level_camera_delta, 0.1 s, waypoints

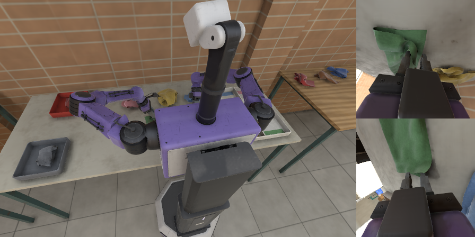R 148 839 809, 0 81 -59, -21 58 79, 25. L -142 839 753, 42 91 5, -17 2 99, 29. Base. Camera 1667, 2 76 65, 100 -3 0

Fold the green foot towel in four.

R497482515501500500500 L492484498501501500504 B500500500
